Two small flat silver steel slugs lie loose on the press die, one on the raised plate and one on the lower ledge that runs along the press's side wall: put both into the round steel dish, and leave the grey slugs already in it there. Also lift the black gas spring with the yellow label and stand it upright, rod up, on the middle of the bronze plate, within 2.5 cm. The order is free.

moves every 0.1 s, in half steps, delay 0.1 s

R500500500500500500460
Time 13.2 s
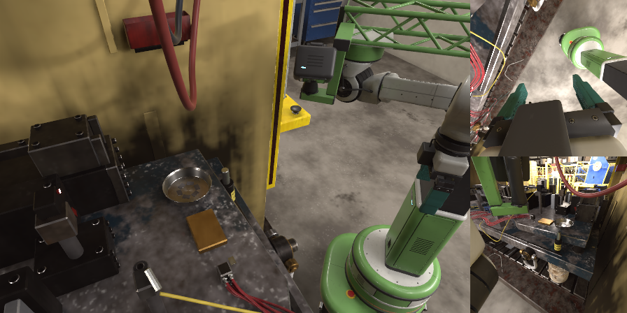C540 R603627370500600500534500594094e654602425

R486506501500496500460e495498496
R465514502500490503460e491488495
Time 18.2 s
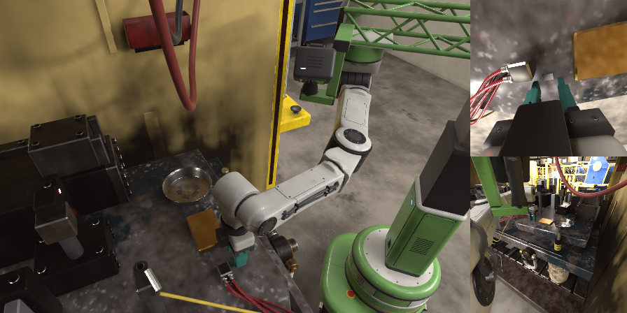C540 R499675359500600500458500591036e569624404

R496510499
R496510499
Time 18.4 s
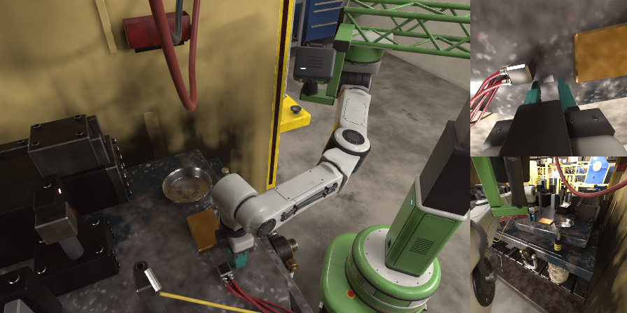C540 R499677359500600500458500591036e568624404

R494510498
R494510498
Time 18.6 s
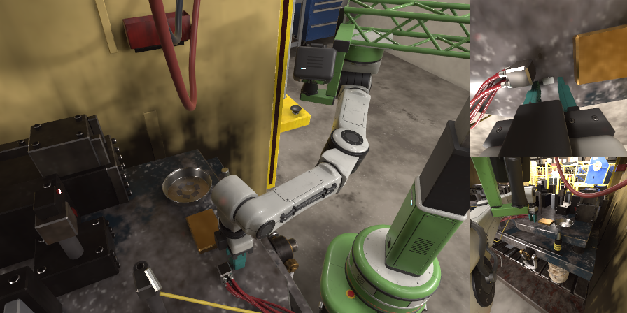C540 R498678359500600500458500591036e567625405

R502500501
R502500501
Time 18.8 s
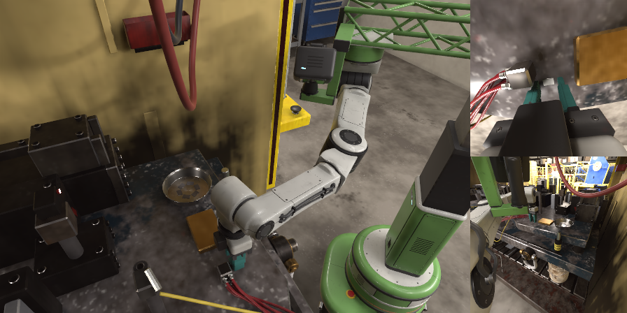C540 R498678359500600500458500591036e566625405

hold
hold
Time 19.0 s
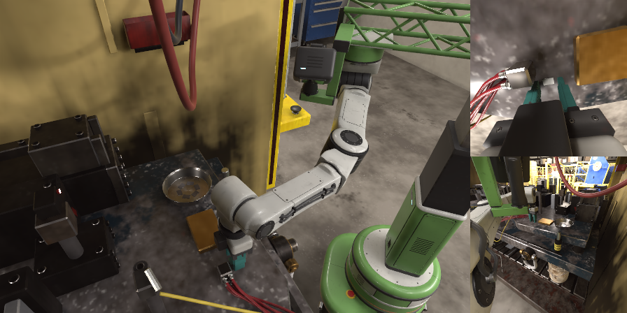C540 R498678359500600500458500591036e567625405

hold
hold
R500500500500500500492
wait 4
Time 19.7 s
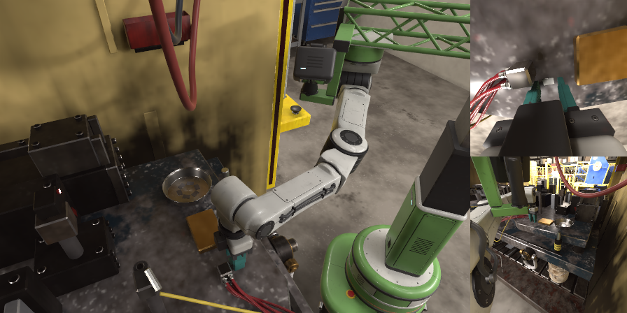C540 R498678359500600500458500591036e567625405

hold
R500500500500502500472
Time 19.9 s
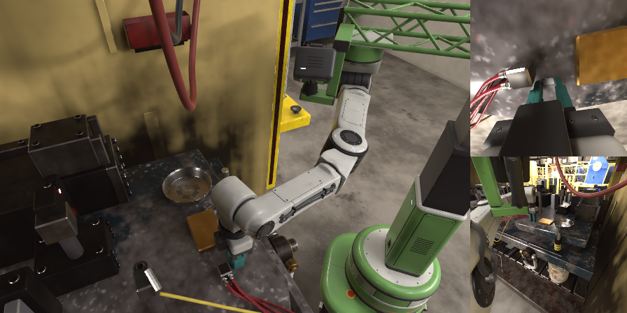C540 R498678359500600500458500591028e567625405

hold
R500500500500500500500
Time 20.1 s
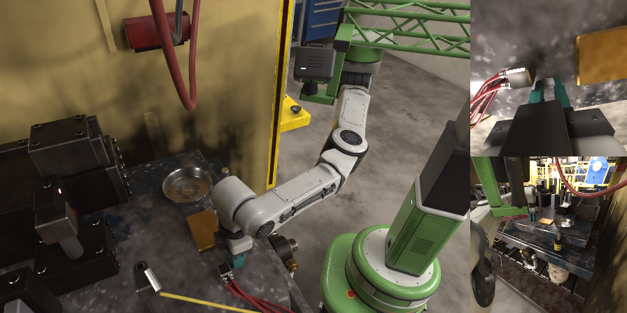C540 R498678359500600500458500591022e567625405

hold
hold
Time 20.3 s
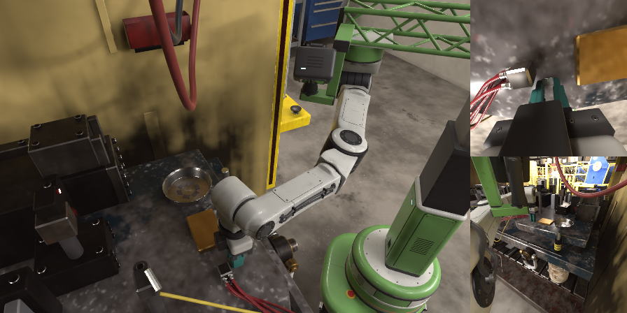C540 R498678359500600500458500591021e567625405

R499492502
R500484503
R503470505
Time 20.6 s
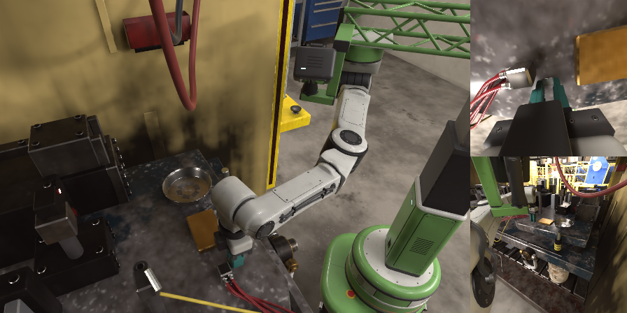C540 R498677359500600500458500591021e567625405

R508460506
R509462508
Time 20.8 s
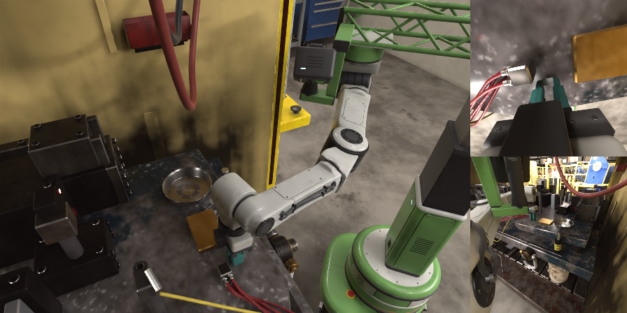C540 R498675359500600500458500591021e567624405

R506472508
R503486505
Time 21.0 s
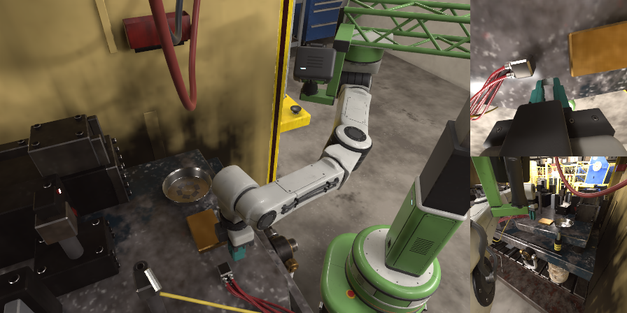C540 R499670360500600500458500591021e569622404

hold
hold
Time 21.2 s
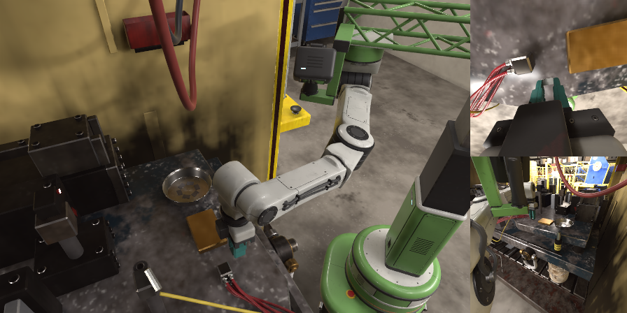C540 R500669361500600500458500591021e569621404

R491494514499506504500
R481488529497512510500
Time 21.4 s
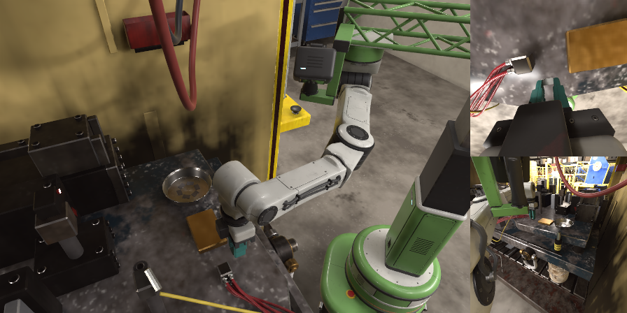C540 R500669361500600500458500591021e569621404

R470480545496518517500
R464476556495522522500e536508491
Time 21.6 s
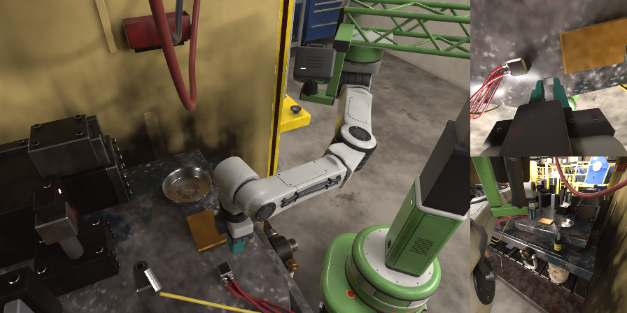C540 R498668364497600499462500592021e571622403

R459474565494526523500e535510492
R460474568494526526500e534512494
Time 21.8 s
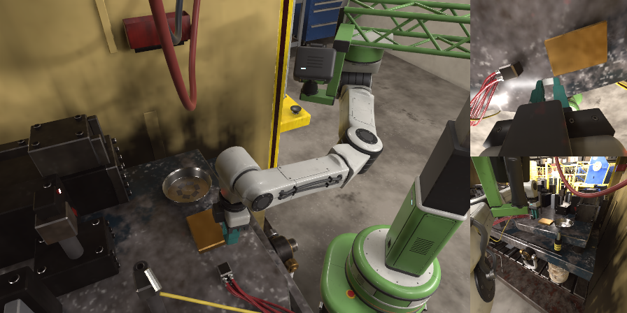C540 R494665369489599498469499595021e575623403

R456476572495526525500
R453480575495528525500
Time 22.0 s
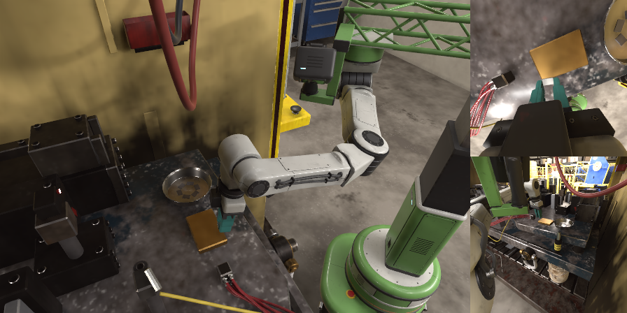C540 R490662376480598496479499598021e579624402

R448486584498528524500
R447490589499528523500
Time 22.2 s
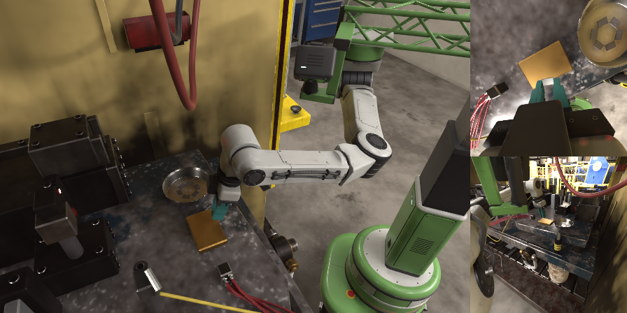C540 R485660384471596497489500599021e580626402

R445498595501526521500e489530504
R444506596500526518500e485530506
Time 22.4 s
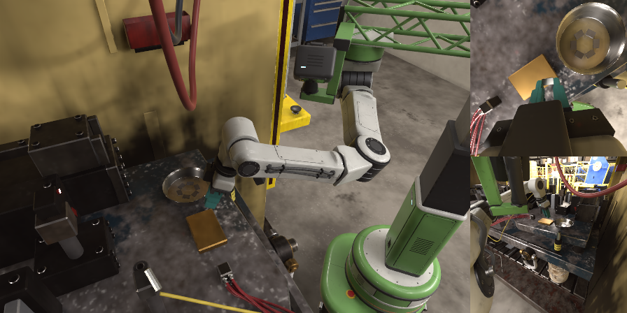C540 R479659394463593500499500600021e579629402

R446514590502524517500e475534508
R451524579501520514500e474536510
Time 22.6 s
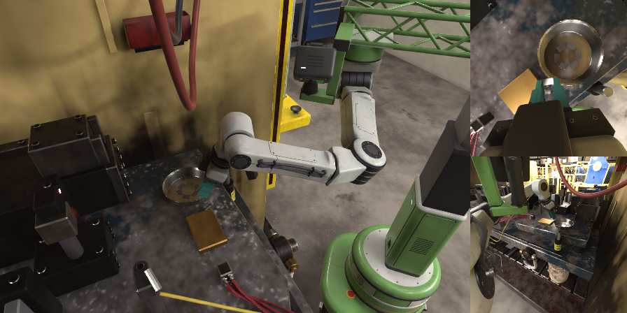C540 R474660404457590504508500600021e578632402

R461536551500512510500e480534509
R468546526501506506500e482532509
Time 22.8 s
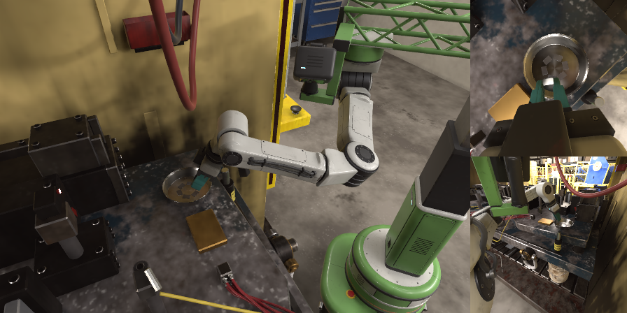C540 R468662412453588507515500599021e575636403

R480542509e489524507
R486530504500500500515
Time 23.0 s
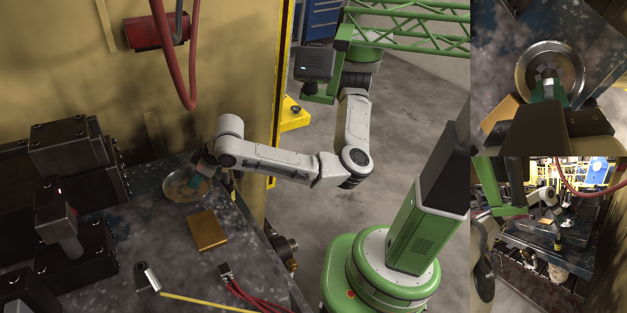C540 R465667415451587509518500598021e573639404

R494516501
hold
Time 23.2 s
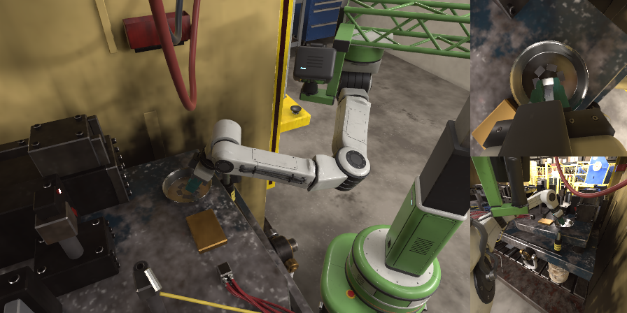C540 R463670416451587509518500598021e572641405

R501502498
hold
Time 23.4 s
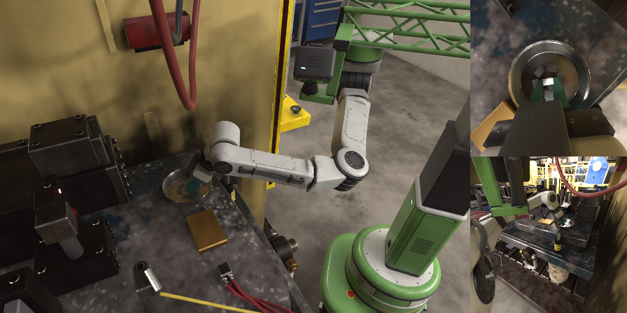C540 R463671416451587509518500598024e572641405

hold
hold
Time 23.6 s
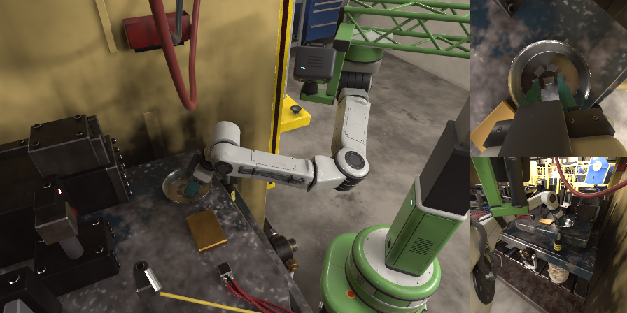C540 R463672416451587509518500598036e572641405

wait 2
R505476497500496503514
R512452495501490506500
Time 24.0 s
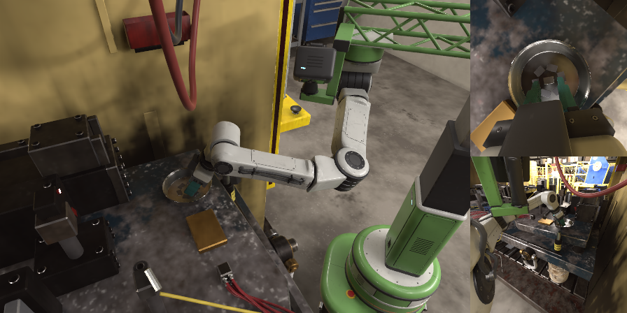C540 R463672416451587509518500598036e572641405

R519438508500482513500
R523442529500478518500
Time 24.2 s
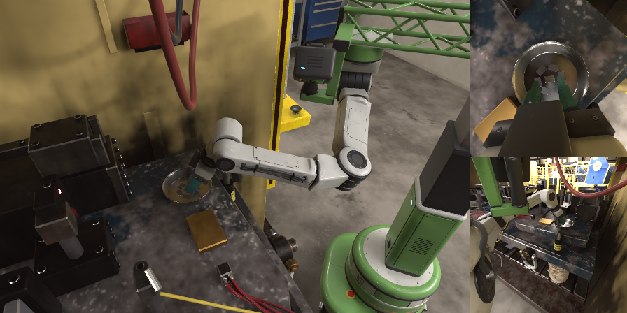C540 R464667415449586507515501599036e573640404

R522462549500474526500e549504491
R520482563500474528500
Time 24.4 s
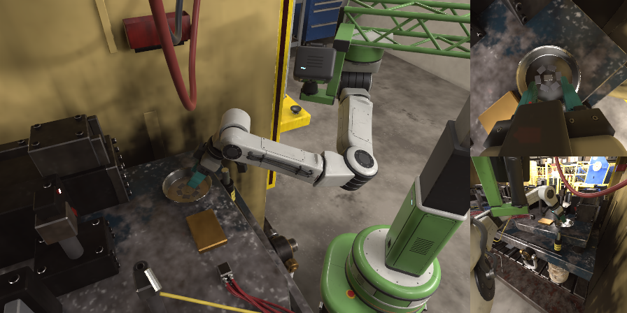C540 R467661418443582503507501600050e577639403

R519496575500474528500
R518500582500474526500
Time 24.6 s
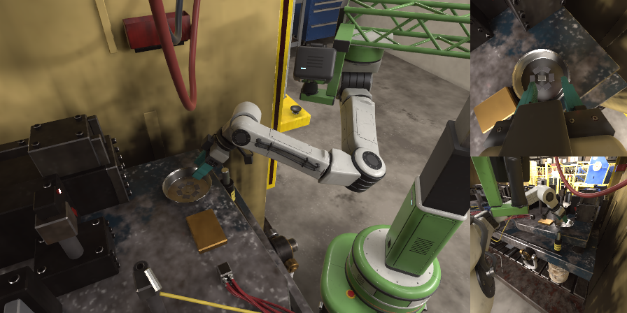C540 R469659424435576496497502600050e582640403

R513508594500474516500
R507516604502476504500e433500512
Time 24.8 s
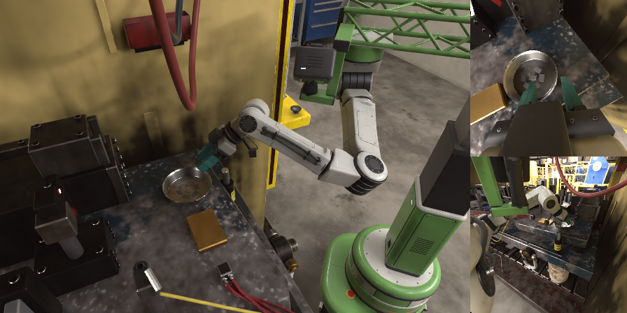C540 R471659432429569490487501599050e583644403

R498526610506480492500e405488518
R493530609507484485500e389484528
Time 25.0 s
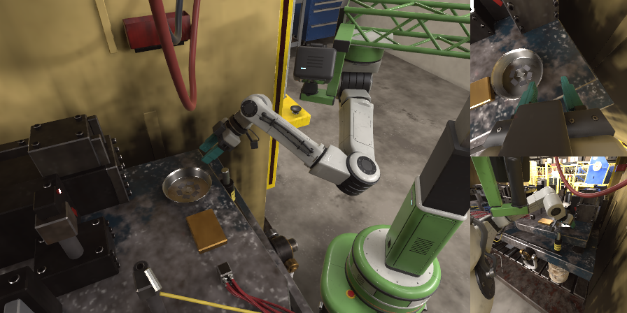C540 R471660443428568484478500598050e577644405

R490532609507486479500e379488540
R490534609507488479500e380492551
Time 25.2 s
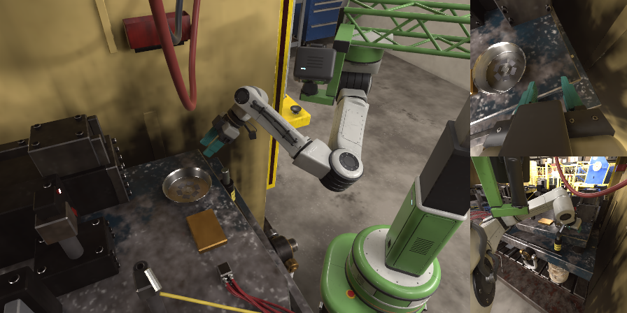C540 R471664454433571481472499596050e566643407

R489534608507488479500e384498562
R492532605507488479500e391496569
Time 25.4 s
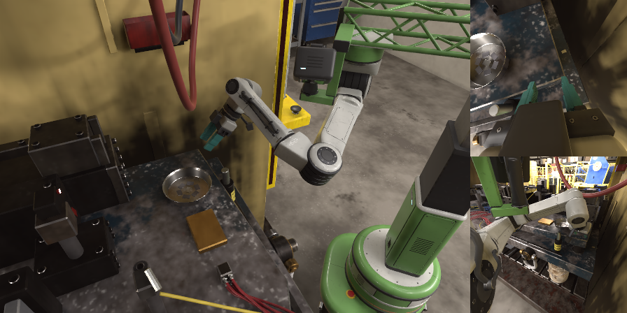C540 R470667466439577480468499595050e553642412

R492528595505488481500e408476559
R493522577504490485500e427468551
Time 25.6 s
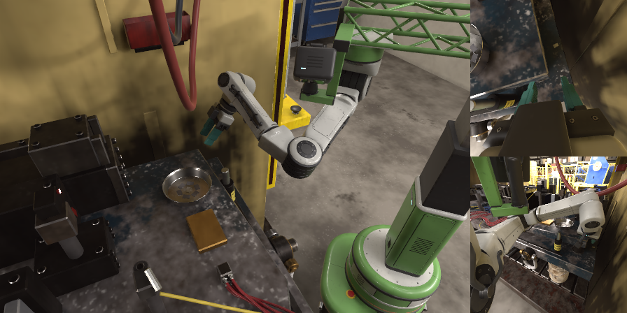C540 R469671477446581479463499593050e542642419

R495514556503494490500e450472539
R498510537504496493500e471482523
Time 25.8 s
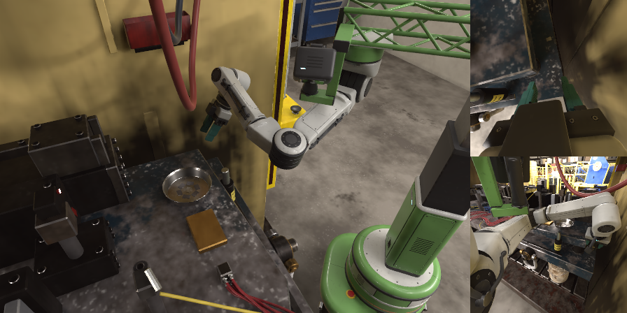C540 R468673485451585478460500592050e533638425

R500506518e486496514
R499502507e495504506
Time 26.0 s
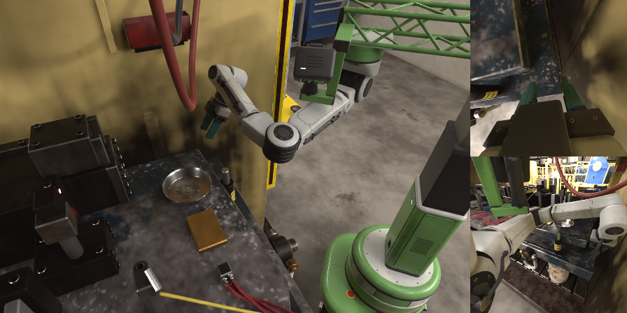C540 R468674490454586479458500591050e530636428

hold
hold
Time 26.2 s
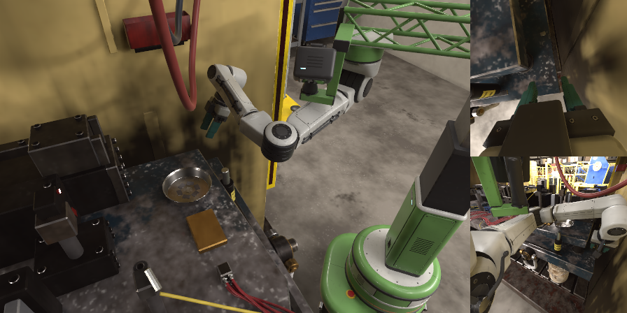C540 R468675491455587479458500591050e529636429

hold
R485512496500500500486
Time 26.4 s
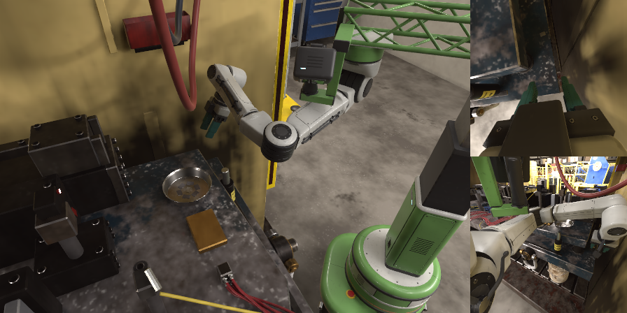C540 R468675491455587479458500591050e529636429

R467528493499498502500
R445544491497498503500
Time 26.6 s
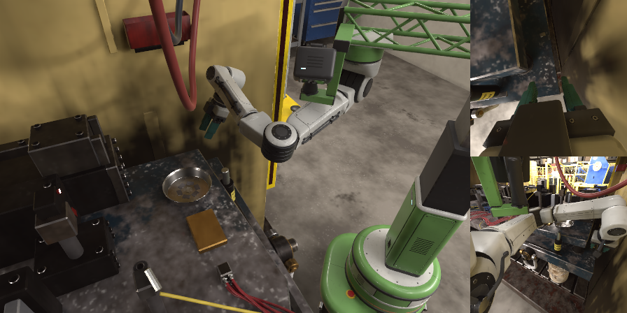C540 R466676490454586479458500591050e529637429

R431554490498498506500e488520518
R423560486498496506500e486520520
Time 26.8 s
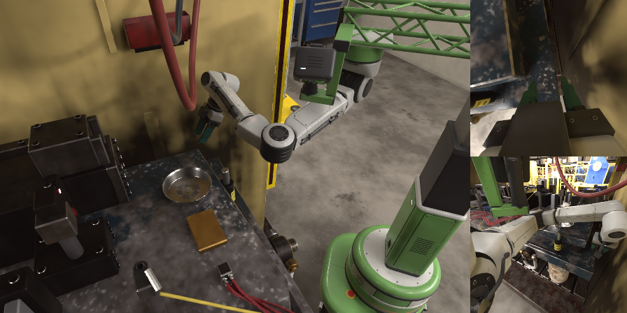C540 R459681489454586477457501590043e528639430

R422564485499496504500
R423562483500498500500
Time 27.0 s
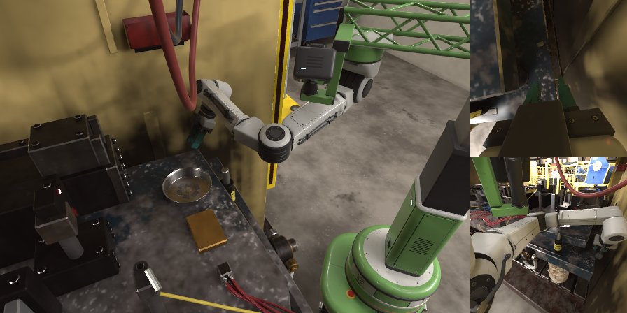C540 R451688488453585476455501590036e527641433

R427558479504498495500
R433552471507500488500
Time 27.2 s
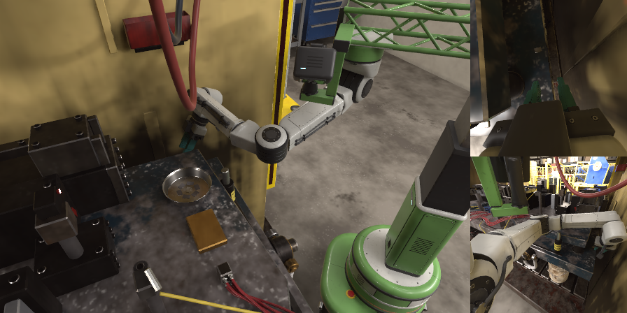C540 R443695486454585476455501589036e525644436

R440546466510500482500
R450536464512502479500
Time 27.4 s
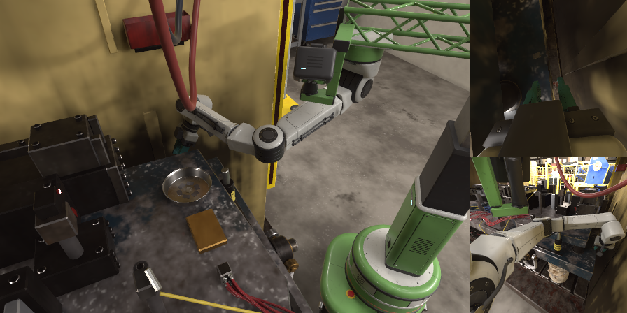C540 R436700482459588478455501589036e523647439

R460528464513502475500
R464524465513502475500
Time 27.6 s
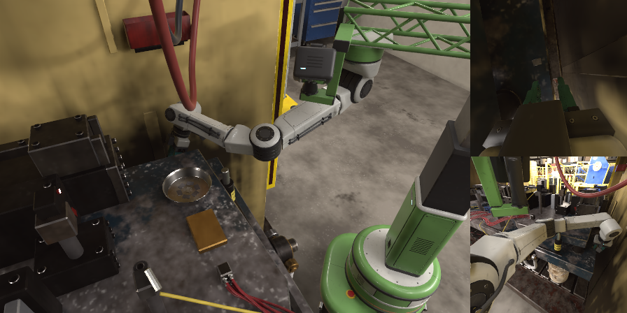C540 R431704479466592482455501589036e521648442

R467522468513502475500
R470520470512502479500
